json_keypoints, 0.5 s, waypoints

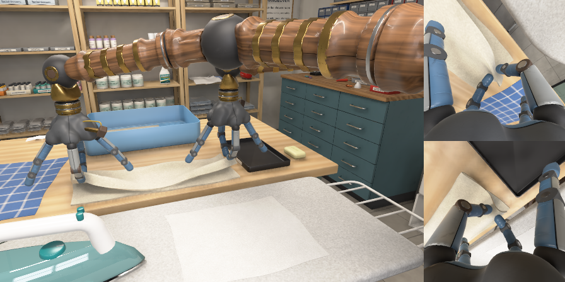R 714 312 64, 0 0 -100, -100 0 0, 14, tips 0 -20 176, 127 0 172, 0 14 173, -130 0 171. L 721 747 64, 0 0 -100, -100 0 0, 14, tips 0 18 175, 129 0 171, 2 -15 173, -128 0 171. Camera -67 622 424, 89 -29 -35, -32 -95 -2
{"right": {"points": [713.5, 312.4, 184.4, 730.8, 312.1, 64.4, 696.5, 312.2, 64.3], "thumb": [0.0, -20.1, 175.6], "index": [127.2, -0.1, 172.2], "middle": [-0.4, 13.8, 172.9], "ring": [-129.9, 0.0, 170.5]}, "left": {"points": [721.6, 747.4, 184.5, 704.6, 747.5, 64.5, 738.1, 747.4, 64.4], "thumb": [0.0, 17.9, 175.1], "index": [128.8, -0.1, 170.8], "middle": [1.5, -15.2, 173.1], "ring": [-127.7, 0.1, 171.5]}}

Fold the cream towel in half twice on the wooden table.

{"right": {"points": [713.5, 312.3, 184.5, 761.3, 311.9, 64.5, 666.0, 312.3, 64.4], "thumb": [0.0, -47.4, 178.8], "index": [145.8, -0.1, 158.3], "middle": [-0.2, 47.6, 178.8], "ring": [-146.0, 0.0, 157.0]}, "left": {"points": [721.6, 747.1, 184.7, 673.5, 747.4, 64.8, 769.4, 747.0, 64.7], "thumb": [0.0, 47.9, 178.8], "index": [145.2, -0.1, 157.9], "middle": [0.1, -48.3, 179.0], "ring": [-145.5, 0.1, 157.1]}}
